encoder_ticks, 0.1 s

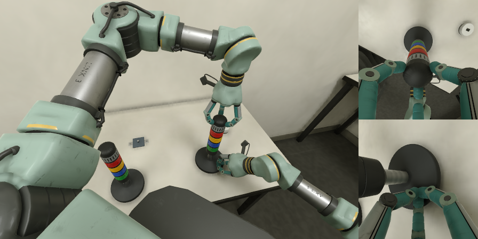R joints 52 28 -78 100 -137 57 -19, 478 38 774, 19 62 -76, -23 -72 -65, 0, tips 0 -5 147, 6 3 146, -4 3 146. L joints 110 24 -105 98 -103 97 54, 493 88 1019, 0 0 -100, 97 23 0, 43, tips 0 29 146, 26 -16 146, -25 -15 146. Torso joints 357. Base. Head 28 45. Camera 96 38 1394, 62 33 -71, 47 -88 0
2637,2362,1160,3191,491,2693,1831,0,0,-5,147,6,3,146,-4,3,146,3298,2318,851,3158,881,3156,2659,43,0,29,146,26,-16,146,-25,-15,146,357,0,0,2048,2367,2561

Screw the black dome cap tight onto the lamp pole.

2633,2359,1157,3182,490,2691,1829,50,0,27,121,-30,-17,108,33,-19,107,3298,2318,851,3156,881,3157,2658,28,0,11,139,5,-3,136,-4,-3,136,357,0,0,2048,2366,2561
